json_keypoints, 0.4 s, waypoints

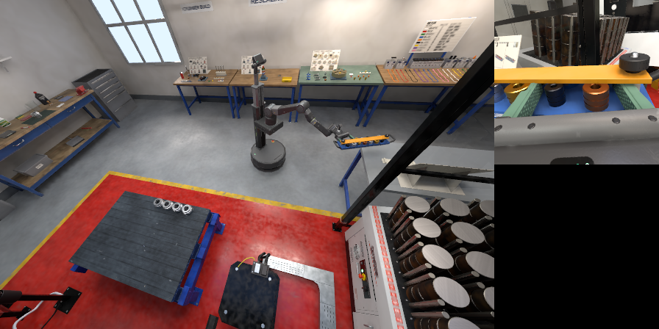R 990 40 211, 92 -39 3, -39 -92 -1, 97. Base. Camera 1295 -1273 1317, -54 35 -77, 65 75 -11
{"arm": {"points": [879.3, 86.2, 207.2, 1012.6, 93.6, 211.0, 967.0, -14.5, 210.1]}, "base": [0.0, 0.0, 0.000]}

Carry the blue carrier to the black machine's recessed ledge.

{"arm": {"points": [882.5, 87.3, 215.7, 1015.3, 94.6, 236.5, 967.9, -16.8, 218.9]}, "base": [-29.5, -37.4, 0.001]}
